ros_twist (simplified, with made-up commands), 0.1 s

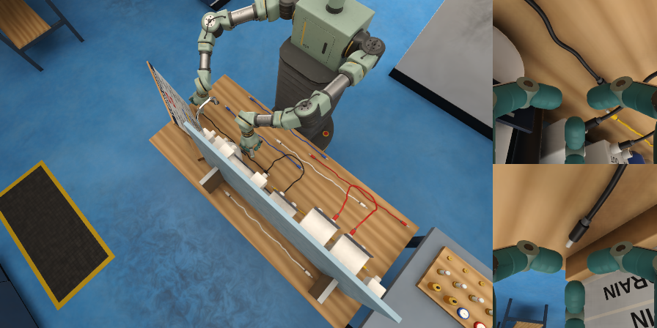R 579 -381 63, 16 -27 -95, 98 -2 17, 24, tips 0 -20 133, 17 10 133, -18 10 133. L 589 61 106, 12 27 -95, -98 17 -7, 24, tips 0 20 133, 18 -10 133, -17 -10 133. Base. Camera 909 418 1301, -20 -26 -94, -70 71 -5

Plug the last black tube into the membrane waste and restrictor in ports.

right_twist: {linear: {x: -0.004, y: -0.012, z: -0.004}, angular: {x: 0.00, y: 0.00, z: 0.00}}
right_gripper: {position: 0.024}
right_thumb: {thumb_x: 0.000, thumb_y: 0.000, thumb_z: 0.000}
right_index: {index_x: 0.000, index_y: 0.000, index_z: 0.000}
right_middle: {middle_x: 0.000, middle_y: 0.000, middle_z: 0.000}
left_twist: {linear: {x: -0.002, y: -0.012, z: 0.004}, angular: {x: 0.00, y: 0.00, z: 0.00}}
left_gripper: {position: 0.024}
left_thumb: {thumb_x: 0.000, thumb_y: 0.000, thumb_z: 0.000}
left_index: {index_x: 0.000, index_y: 0.000, index_z: 0.000}
left_middle: {middle_x: 0.000, middle_y: 0.000, middle_z: 0.000}
cmd_vel: {linear: {x: 0.000, y: 0.000}, angular: {z: 0.00}}
